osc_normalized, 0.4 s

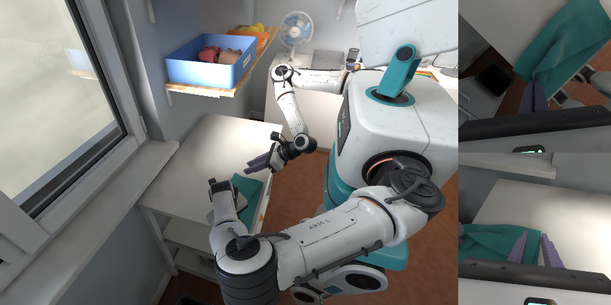R 412 -60 883, 74 0 -68, -1 -100 0, 34. L 406 175 804, -2 -19 -98, -55 -82 17, 3. Base. Camera 254 578 1545, 27 -70 -66, -94 -34 -2

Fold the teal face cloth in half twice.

[0.000, 0.000, 0.000, 0.000, 0.000, 0.000, 0.47, -0.012, -0.026, -0.001, 0.000, 0.000, 0.000, 0.92, 0.000, 0.000, 0.000]
